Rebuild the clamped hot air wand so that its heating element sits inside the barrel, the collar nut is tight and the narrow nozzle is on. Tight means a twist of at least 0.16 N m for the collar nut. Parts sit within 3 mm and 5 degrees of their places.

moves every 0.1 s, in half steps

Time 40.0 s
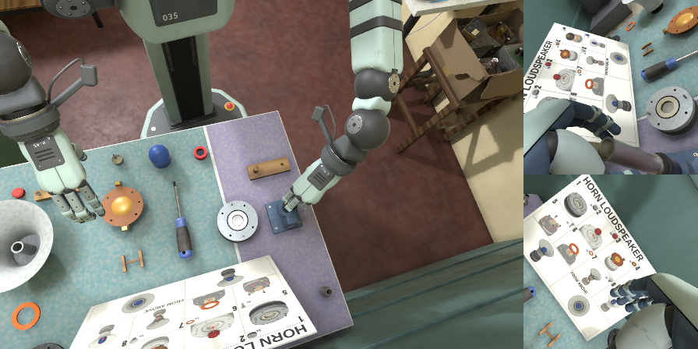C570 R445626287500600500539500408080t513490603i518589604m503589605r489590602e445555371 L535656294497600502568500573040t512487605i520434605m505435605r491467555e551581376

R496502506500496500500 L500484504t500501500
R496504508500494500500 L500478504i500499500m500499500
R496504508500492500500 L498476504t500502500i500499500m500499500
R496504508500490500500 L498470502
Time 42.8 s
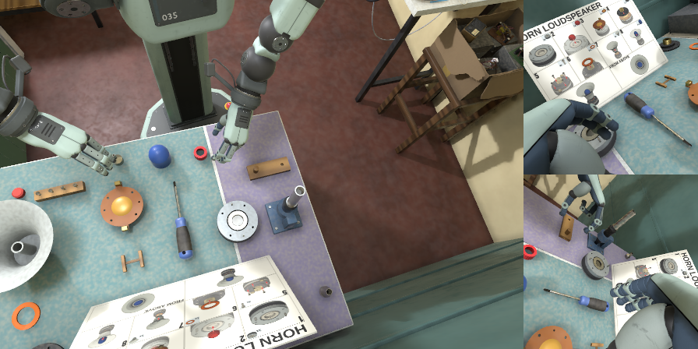C570 R431647309500600500595500470080t513490603i518589604m503589605r489590602e426555356 L491669326452587489485504599053t512493605i520428605m506428605r491467555e543570381

R486522531500482500500 L466540528499478516500
R488520529500484500500 L468536526499482514500
R490518525500486500500 L473532524499484514500
R491514523500488500500 L477526523499484512500
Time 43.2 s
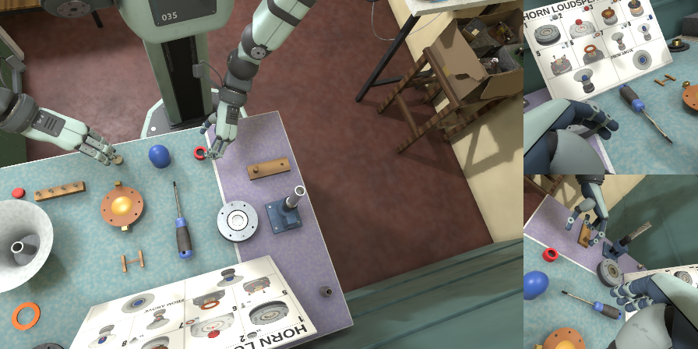C570 R429651314501600500598499481080t513490603i518589604m503589605r489590602e423556353 L484676331445581482472502596053t512493605i520428605m506428605r491467555e537576373

R493514522502488500500 L481522519499486510500
R493512518500490502500 L483520515500490508500
R493512514500492502500 L487518513500490508500
R495508512500494500500 L489516511500492506500
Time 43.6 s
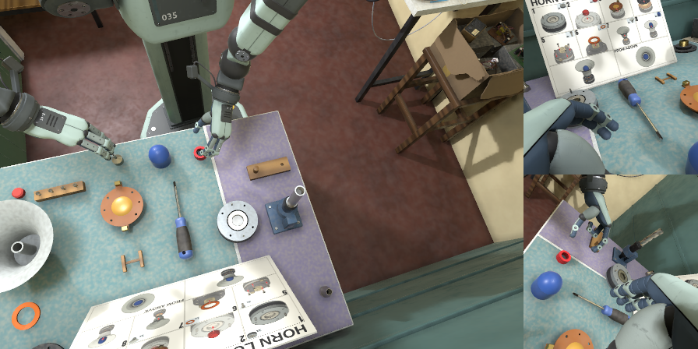C570 R427654317500600500599500487080t513490603i518589604m503589605r489590602e423557352 L481680333442578477464501593053t512493605i520428605m506428605r491467555e530580367

R497506512500494500500 L491512512500494504500
R497504510 L494508508500496504500
R500502508 L498504506
hold
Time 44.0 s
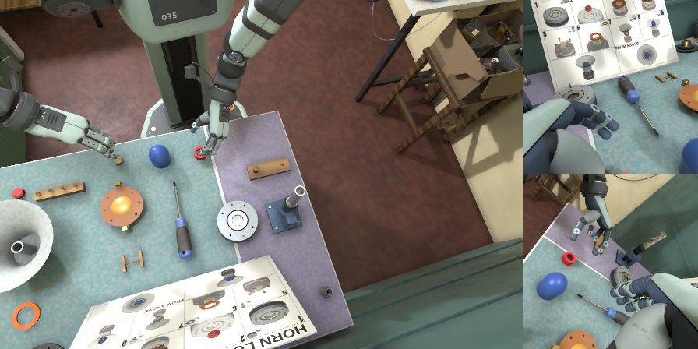C570 R426655318500600500599500489080t513490603i518589604m503589605r489590602e422557351 L479682334440577476462500593053t512493605i520428605m506428605r491467555e527583365

R502500502
hold
hold
hold
hold
